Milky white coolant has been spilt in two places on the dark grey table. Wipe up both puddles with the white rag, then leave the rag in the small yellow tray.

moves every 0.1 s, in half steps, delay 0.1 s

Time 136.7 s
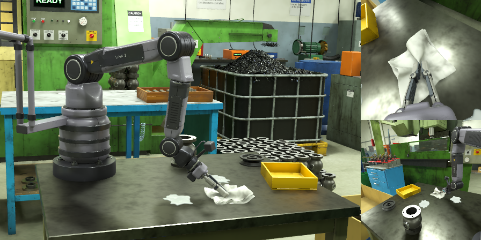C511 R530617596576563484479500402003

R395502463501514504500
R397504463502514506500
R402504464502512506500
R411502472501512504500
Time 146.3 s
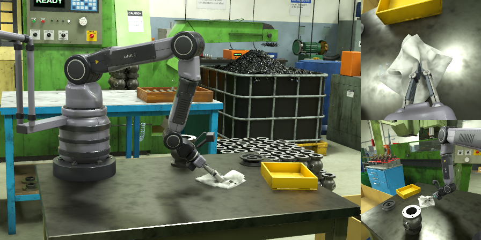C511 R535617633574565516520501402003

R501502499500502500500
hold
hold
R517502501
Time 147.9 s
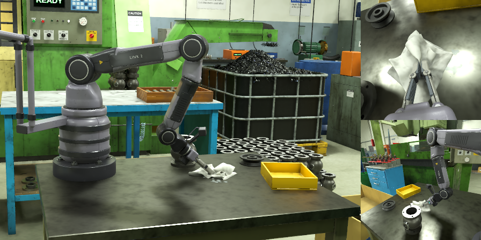C511 R526617652572564525533500406003

R480502424500518500500
R508502421499518501500
R531502424499516501500
R555502441
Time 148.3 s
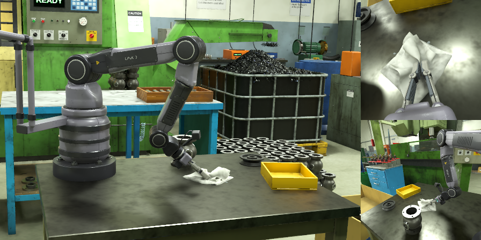C511 R524617638574565517522500402003

R570502464
R575502495
R574502523500494500500
R558502550500488500500
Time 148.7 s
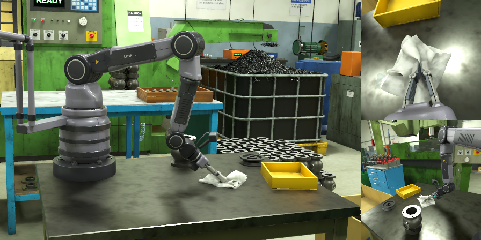C511 R538617633575565515520500402003

R540502569500486500500
R512502577500486500500
R486502577501484501500
R456502565501486501500
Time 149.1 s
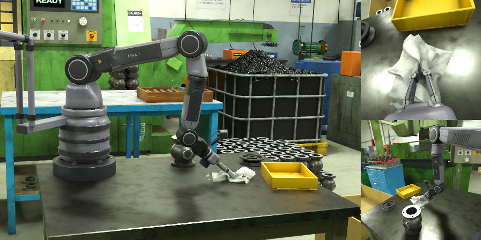C511 R544617647573564522529500404003

R436502549500490500500
R425502521
R421502495501502501500
R428502467501508501500
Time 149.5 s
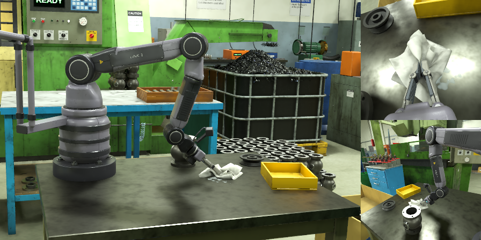C511 R532617654572564526534500406003

R441502445499512501500
R463502431499516501500
R489502421501518501500
R520502426501516501500
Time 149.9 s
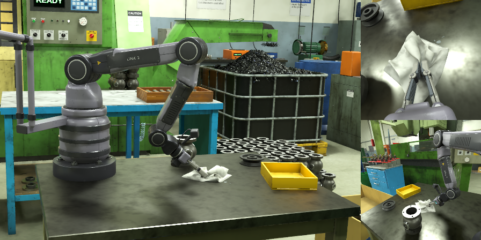C511 R522617641574564519524501403003

R546502438499512501500
R566502460
R578502482
R577502509500496500500
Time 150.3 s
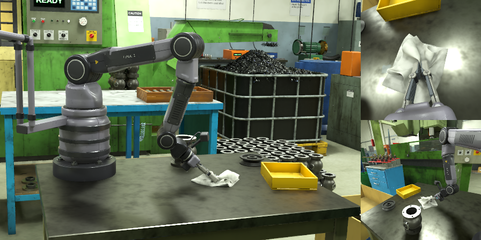C511 R534617632575565515519500402003

R572502533500492500500
R553500554500488500500
R533500573500486500500
R510502577500484500500
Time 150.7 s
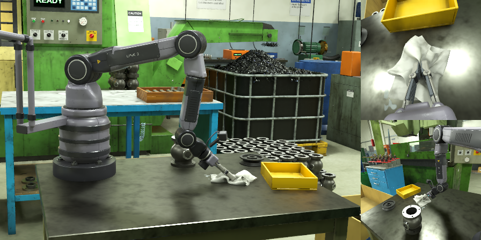C511 R545617643574565520527500404003

R493502573500484500500
R485502570501486501500
R480502568501486501500
R480502568500486500500
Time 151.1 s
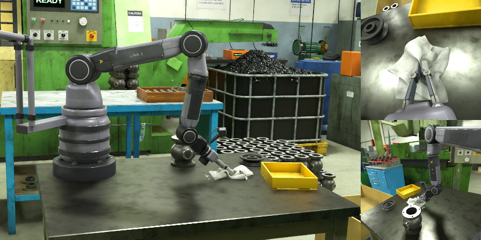C511 R543617657571565528536500407003

R478502568500486500500
R479502564500486500500
R481502560501488501500
R488502543501492501500
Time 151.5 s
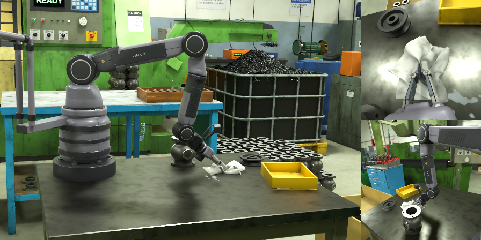C511 R539617671568564534545500411003

R493502522
R497502505500498500500
hold
hold
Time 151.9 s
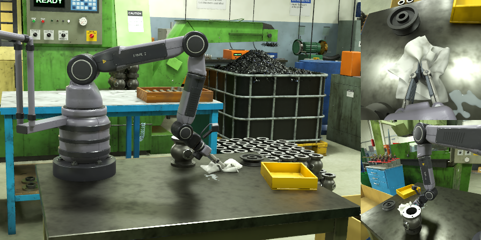C511 R538617673568564536546500411003

hold
R494502484499504501500
R485502462499510501500
R483502445500514500500
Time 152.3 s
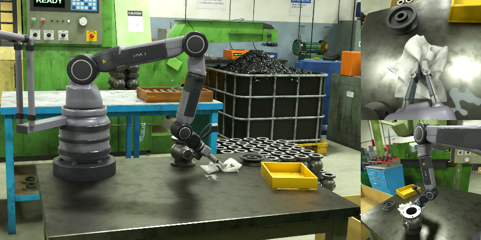C511 R537617672568565534545500411003

R485502435500518500500
R496502432499518501500
R506502431499516501500
R514502431500514500500
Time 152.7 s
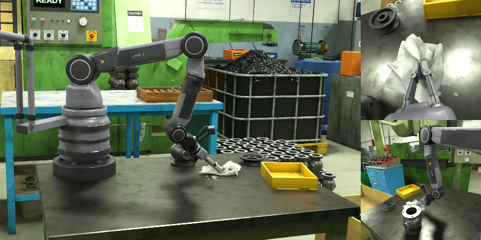C511 R536617657572565525533500406003

R515502430500514500500
R515502430500514500500
R515502430499514501500
R514502429499514501500
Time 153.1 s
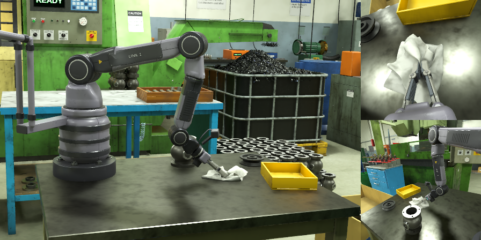C511 R539617644574565519525500403003

R511502428500514500500
R507502432500514500500
R504502438500514500500
R501502456499510501500
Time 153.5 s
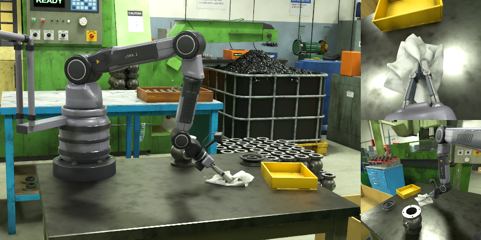C511 R541617632575564513517500401003

R499502477
hold
hold
hold
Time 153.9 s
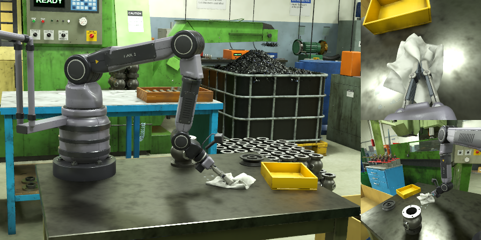C511 R541617628576565510514500401003

R494502511501498501500
R481502533501494501500
R471502555501490501500
R469502562500488500500
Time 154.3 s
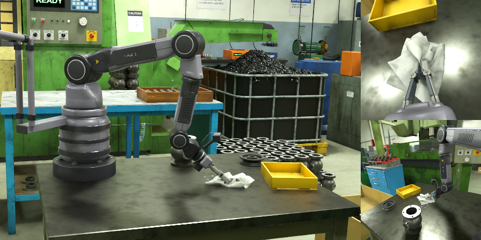C511 R539617632575565513517500401003

R473502566500486500500
R476502569501486501500
R477502571501486501500
R479502570500486500500
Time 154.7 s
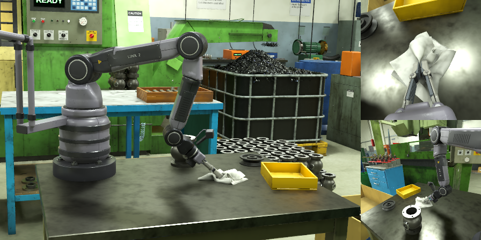C511 R533617648573565521527500404003

R476502569500484500500
R475502568501482501500
R468502560501484501500
R463502552500488500500
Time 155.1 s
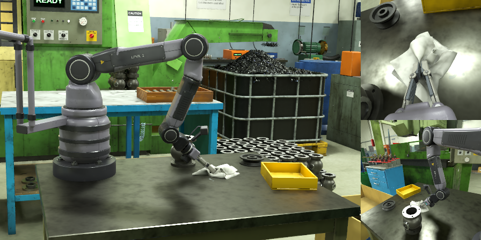C511 R528617662570565529537500407003

R468502534500492500500
R484502515
R496502504
R499502501
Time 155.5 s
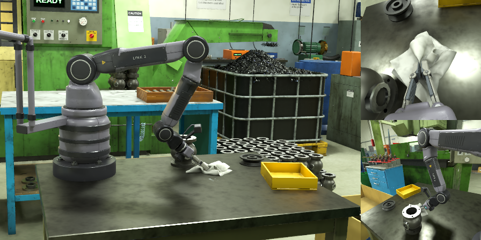C511 R524617666570565531541500409003

hold
R491502487501502501500
R479502468501504501500
R472502450500506500500
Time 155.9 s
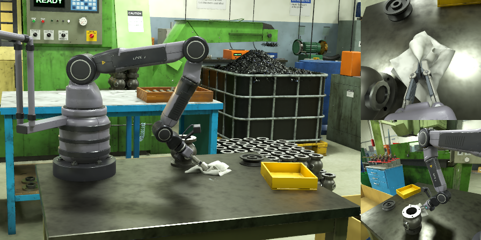C511 R522617663570565531540501408003

R468502443500508500500
R472502439500510500500
R481502434500512500500
R494502433500514500500
